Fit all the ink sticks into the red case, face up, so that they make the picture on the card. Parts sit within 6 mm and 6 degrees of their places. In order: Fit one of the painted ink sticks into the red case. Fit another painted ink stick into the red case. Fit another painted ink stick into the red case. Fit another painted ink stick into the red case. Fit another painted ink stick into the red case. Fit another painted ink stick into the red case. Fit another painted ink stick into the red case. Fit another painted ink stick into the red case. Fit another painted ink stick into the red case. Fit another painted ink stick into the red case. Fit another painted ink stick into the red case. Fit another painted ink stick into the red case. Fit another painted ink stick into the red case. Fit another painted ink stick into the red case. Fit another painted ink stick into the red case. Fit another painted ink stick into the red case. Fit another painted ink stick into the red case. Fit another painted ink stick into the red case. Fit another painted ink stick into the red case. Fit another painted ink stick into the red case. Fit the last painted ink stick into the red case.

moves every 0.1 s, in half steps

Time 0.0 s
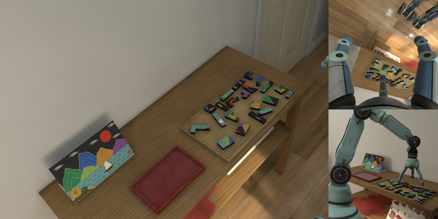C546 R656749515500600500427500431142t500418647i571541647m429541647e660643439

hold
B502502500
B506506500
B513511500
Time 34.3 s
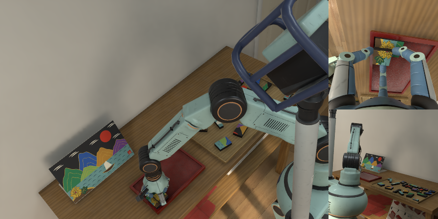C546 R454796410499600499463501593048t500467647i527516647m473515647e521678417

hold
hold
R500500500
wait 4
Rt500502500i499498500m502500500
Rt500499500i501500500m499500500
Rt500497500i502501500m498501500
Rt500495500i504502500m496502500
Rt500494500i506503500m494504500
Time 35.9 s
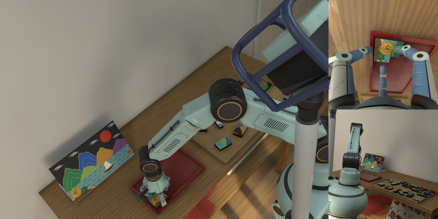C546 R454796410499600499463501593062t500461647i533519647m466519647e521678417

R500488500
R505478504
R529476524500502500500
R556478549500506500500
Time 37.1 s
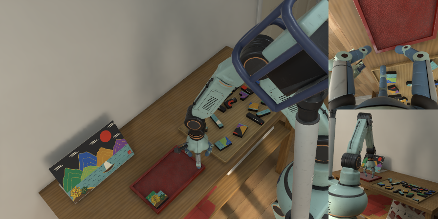C546 R499790449499600499509501600062t500461647i534520647m466519647e546657436

R594498586500536497500
R596500584500536497500
R594502583502536499500
R596502584503536498500
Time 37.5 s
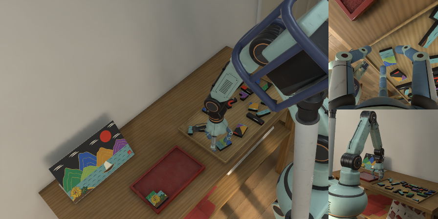C546 R520791468499600499536502593062t500461647i534520647m466519647e557653444

R600500584502534496500
R602498583500536497500
R600500584502536499500
R598500585502536499500
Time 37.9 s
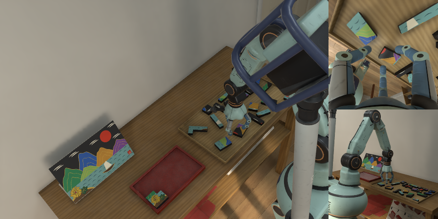C546 R542790486499600499560501580062t500461647i534520647m466519647e566651452

R597500586500536497500
R596502584502536496500
R597502586502536496500
R597502586502534499500
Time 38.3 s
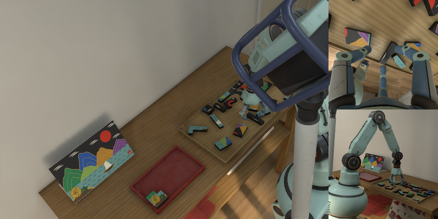C546 R563791504499600499579501561062t500461647i534520647m466519647e575653460

R594502583502532499500
R589502579500530497500
R580504569500522497500
R570508561502514499500
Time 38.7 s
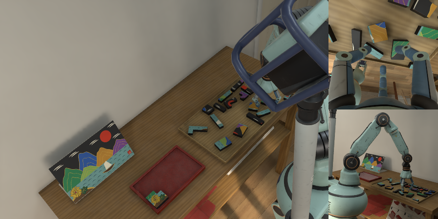C546 R582791520499600499590501544062t500461647i534520647m466519647e584657469

R552514549
R537520535500502497500
R520522522
R510518510502500499500
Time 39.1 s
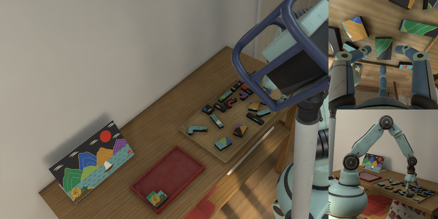C546 R589795527500600499591500542062t500461647i534520647m466519647e587662476

hold
R500502500
hold
hold
R499510498
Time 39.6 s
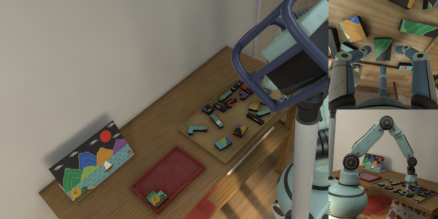C546 R589796527500600500591500542062t500461647i534520647m466519647e587662477

R500520497500498500500
R500522497
R500518500
R500512500
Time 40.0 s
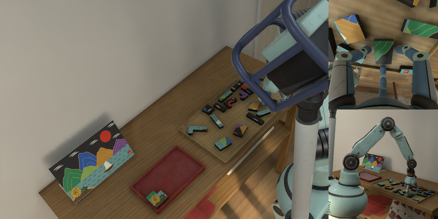C546 R589800527500600500590500543062t500461647i534520647m466519647e587665479

R500508500
hold
hold
hold
Rt500506500i495497500m505498500
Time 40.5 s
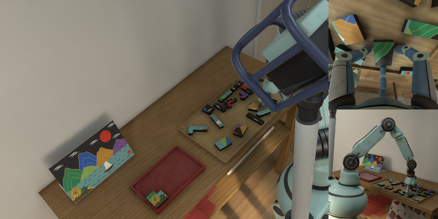C546 R589801527500600500590500543062t500461647i534520647m466519647e587665480

hold
Rt500506500m505498500
Rt500506500i495497500m505497500
Rt500506500i495497500m505497500
Rt500502499i498499499m501499499
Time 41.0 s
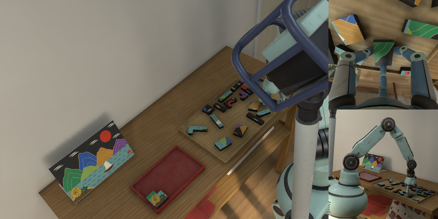C546 R589801527500600500590500543050t500468647i529517647m472517647e587665480

Rt500504498i495497498m505497498
hold
hold
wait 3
R500486500
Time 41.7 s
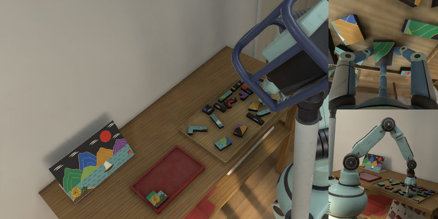C546 R589801527500600500590500543049t500469647i528517647m472516646e587665480

R497470500
R485454489500498500500
R466446475500494500500
R435460455500480500500
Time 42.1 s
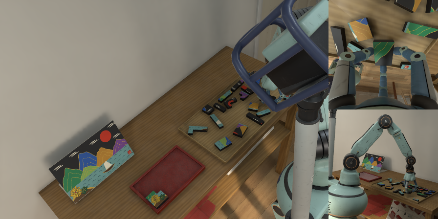C546 R585792524500600500589500545049t500469647i528517647m472516646e586659473

R409482437500464500500
R399494429500448500500
R399496429498438501500
R399498429498436501500
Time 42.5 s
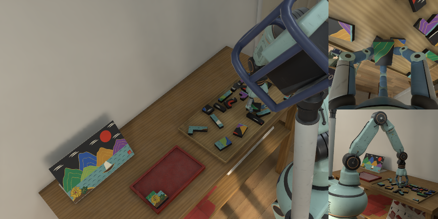C546 R565790510500600501568499574049t500469647i528517647m472516646e577654463

R398498427498434501500
R397498426498434501500
R396500428498434501500
R396500428498434501500
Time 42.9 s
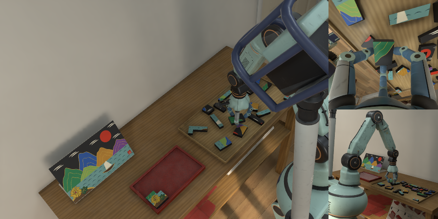C546 R543789493501600501524499597048t500469647i528517647m472516646e568653455

R395500427498434501500
R394498428498434501500
R390498430498434501500
R390500433498434501500
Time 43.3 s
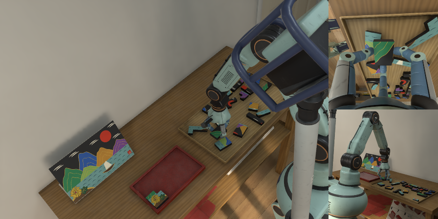C546 R520789478501600501475499597048t500469647i528517647m473516646e558654448

R390504430497434502500
R392502429497434502500i496496498m504499499
R395500430500434503500
R395502427500434503500
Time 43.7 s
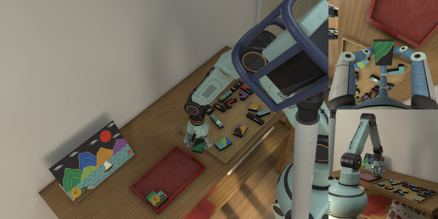C546 R499789464501600500437500577048t500469647i528517647m473516646e547658442

R394504425498434501500
R392504429498434501500
R391502432498434501500
R394500432498434501500
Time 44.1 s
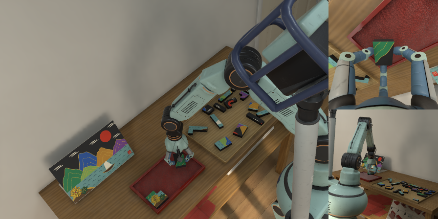C546 R476790448500600500407500537048t500469647i529516646m473517646e534666435

R395500434498436501500
R399500436500442503500
R405500437500450503500
R417502444498464501500m503497499
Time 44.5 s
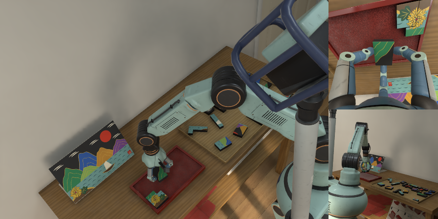C546 R454790434500600500400500492048t500469647i529516646m473517646e523678428

R428504453500476500500
R445510463501488502500
R461516471500496503500
R476516483
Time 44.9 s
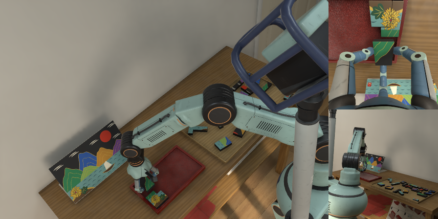C546 R440791424501600500403501476048t500469647i529516646m473516646e515689422

R487514492
hold
R500502500
R500500500
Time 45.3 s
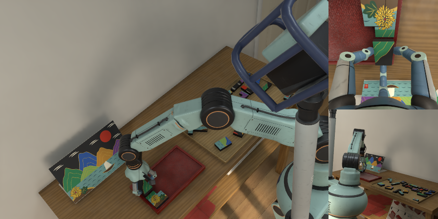C546 R437794422500600500403500476048t500468647i529516646m473516646e514691422

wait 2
R498504501
R498508501500502500500
R498512501
R500514500
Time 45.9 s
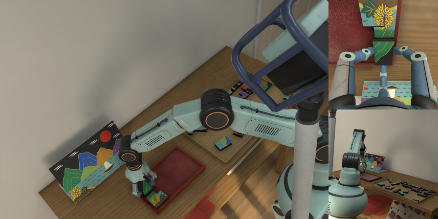C546 R437795422500600500403500477048t500468647i529516646m473516646e514692422

R501516502
R503516500
R502510496
R504504492
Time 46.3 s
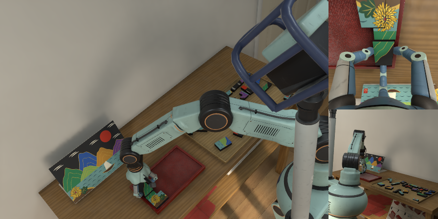C546 R437798422500600500403500477048t500468647i529516646m473516646e513693422

R504500492
R504498492
R503500493
hold
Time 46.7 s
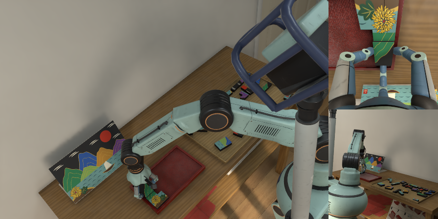C546 R438799421500600500403500477048t500469647i528517646m472516646e513692421

hold
hold
hold
R500500500
hold
hold
hold
R500500500
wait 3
Rt500503499i498498499m503499499
Rt500501500i499499500m501500500
Rt500499500i501501500m499501500
Rt500496500i503502500m497502500
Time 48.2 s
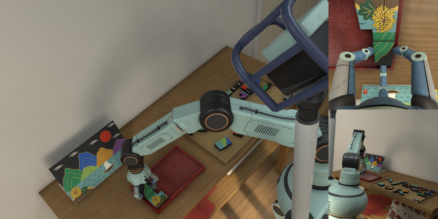C546 R438799421500600500403500477050t500468647i529517646m472517646e513693421

Rt500495500i505502500m495502500
Ri504502500m496502500
hold
hold
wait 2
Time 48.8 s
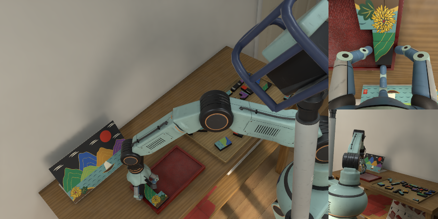C546 R438799421500600500403500477059t500463647i533519646m467519646e513693421

R502486499t500505500i496498500m504498500
R506472501
R524464517t500505500m504498500
R546464538500502500500i497498500m503498500
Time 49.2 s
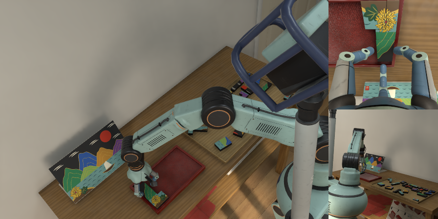C546 R439795421500600500403500477052t500467647i530518646m470517646e516688422

R570474561500508500500t500503499i497498499m504498499
R586488574500512500500t500501500i498498501m501499500
R594494583499516498500t500499500
R597496583500520497500i500500501
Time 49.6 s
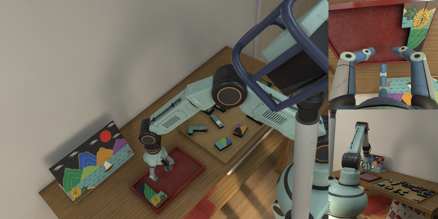C546 R457790437499600499401499485047t500469646i527516647m473516646e526674431

R594498583502520499500t500499500
R592500580502520499500
R593502581500522497500
R596502584500522497500
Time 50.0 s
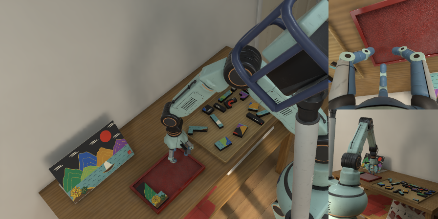C546 R478790456499600500400499501047t500468647i527516647m473516646e537665439

R594502586499520498500
R596502584500520500500
R596500584502520499500
R596498584500522497500
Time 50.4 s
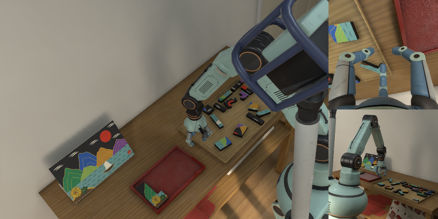C546 R499790475499600500401499517048t500468647i527516647m473516646e548660448

R597498583500522497500
R597498583502520499500
R596500582502520499500
R594502583502520499500
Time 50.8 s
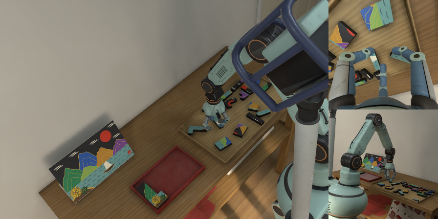C546 R520790493499600500405499532048t500468647i527516647m473516646e558658456

R590500583502522499500
R590500583500522497500
R593500584500520497500
R594502583502520499500
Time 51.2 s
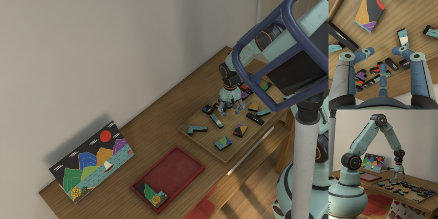C546 R540790511499600500412500547048t500468647i527516647m473516646e566659464

R597502583502522499500
R597502583502522499500
R593502584502520499500
R593500584500520497500
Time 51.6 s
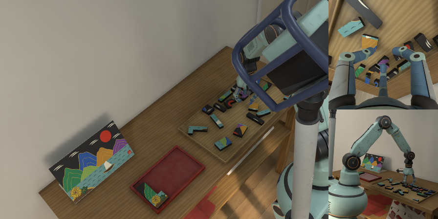C546 R561790530499600500420499560048t500468647i527516647m473516646e576663474

R591500581500518497500
R586500574502516499500
R577502565502512499500
R567508558502508499500
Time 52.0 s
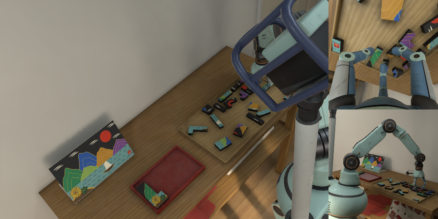C546 R580790546500600500428500570048t500468647i527516647m473516646e584669483

R550518543
R535524532
R518522519
R510516510
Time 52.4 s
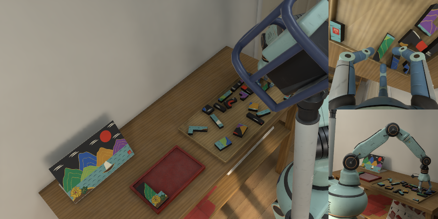C546 R588795554500600500429500571048t500468647i527516647m473516646e588675488

hold
R500502500
hold
hold
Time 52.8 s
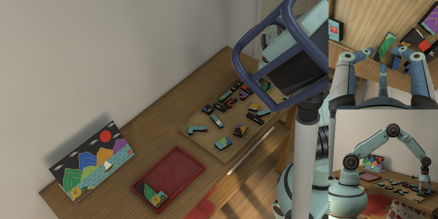C546 R589796554500600500429500571048t500468647i527516647m473516646e589675489

R498510501
R498520501
R500522500
R500518500
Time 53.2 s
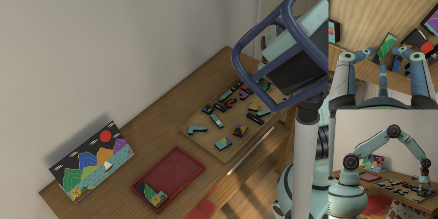C546 R589799554500600500429500571048t500468647i527516647m473516646e588677490

R500510500
R498506501
hold
hold
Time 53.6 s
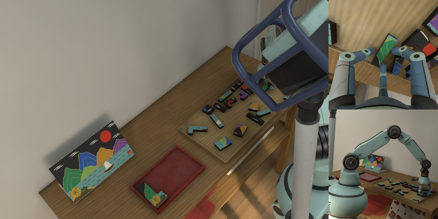C546 R589801554500600500429500571048t500468647i527516647m473516646e588678491

hold
Rt500505500i495497500m504498500
hold
Rt500505500m504498500
Rt500505500i495497500m504498500
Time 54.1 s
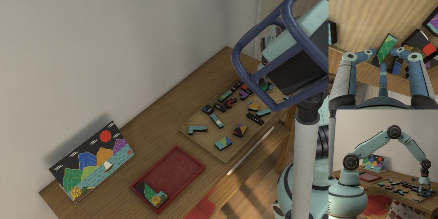C546 R589801554500600500429500571039t500473646i523513647m476514646e588678491

Rt500505500i495497500m504498500
Rt500505500i495497500m504498500
Rt500502500i495497500m504498500
Rt500499500i500500499m504497500
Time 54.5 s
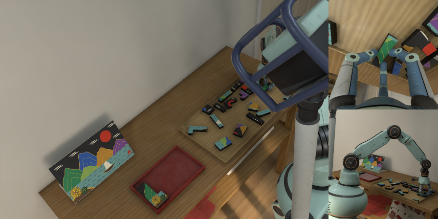C546 R589801554500600500429500571030t500477647i519512648m480512647e588678491

Rm504497500
Ri501500499m504497500
Rm505497500
Rt500502499m501499499
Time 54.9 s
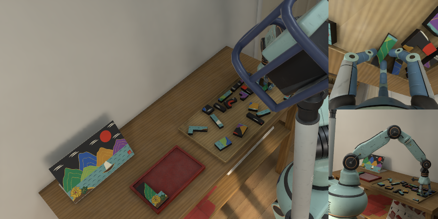C546 R589801554500600500429500571029t500475647i519512646m484510647e588678491

Rt500504499i497498499m503498498
Rm502498498
Rt500504499m502497499
R500494500
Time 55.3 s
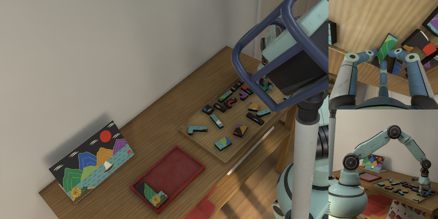C546 R589801554500600500429500571027t500476647i518511646m484510646e588678491

R502482499
R493464493i499498500
R473448479500498500500
R447450456500492500500
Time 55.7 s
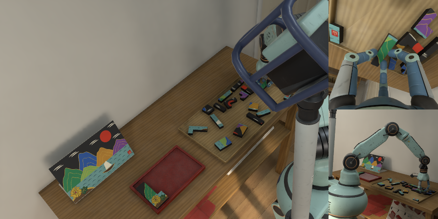C546 R586794552500600500429500570027t500476647i518511646m484510647e587673487

R421468433500484500500
R408486418498476501500
R403494414498470501500
R406496414498468501500
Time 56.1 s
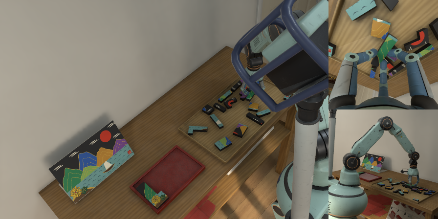C546 R565789533500600501416499555027t500476647i518511646m484510647e578664476

R409498415497466500500
R407502416499466498500
R404504416500466500500
R403502414498466501500
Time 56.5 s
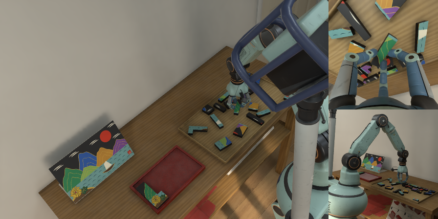C546 R544789514501600501405500531027t500476647i518511646m484510647e569659466

R407500416498466501500
R407502416498466501500
R404502418498466501500
R404500418498466501500
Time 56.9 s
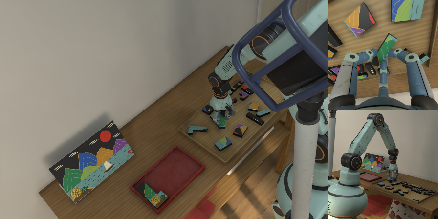C546 R524790496501600501400501506027t500476647i518511646m484510647e560658458

R403502414498466501500
R403502414498466501500
R403500417498466501500
R403500417498466501500
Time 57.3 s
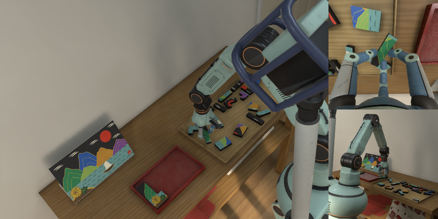C546 R503790477501600501402501480026t500476647i517511646m485510646e550659450

R402500415498466501500
R400500416498466504500
R403500417497466502500
R403498417498466501500
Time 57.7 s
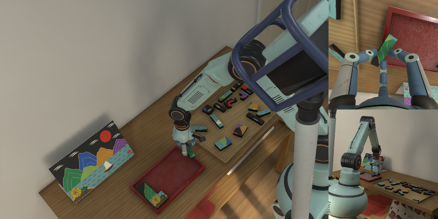C546 R484790460500600500409500458026t500476647i517511646m485510646e540663441

R403498417498466501500
R406498417500468503500
R407500419500470503500
R416502425498476501500
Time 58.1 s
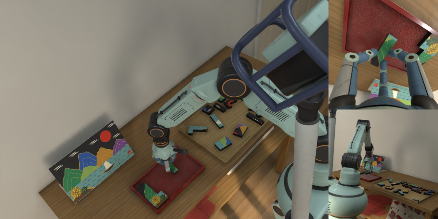C546 R461790440500600500424500436026t500476647i517511646m485510646e529671433

R426506437500484500500
R439510448501492502500
R454514459500496503500
R469514470
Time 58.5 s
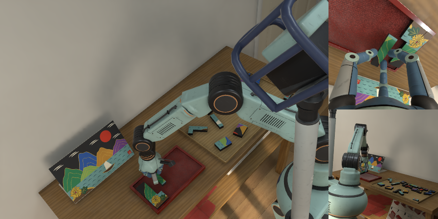C546 R449792429500600500428500431026t500476647i517511646m485510646e521679426

R481514484498500501500
R490510492
hold
hold
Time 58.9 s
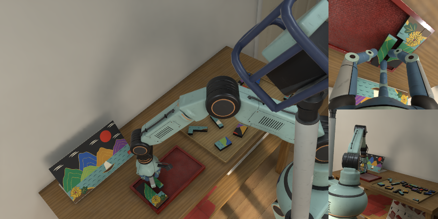C546 R447794427500600500428500431026t500476647i517511646m485510646e519682425

hold
R503504500499498498500
R504508502498498497500
R502510503
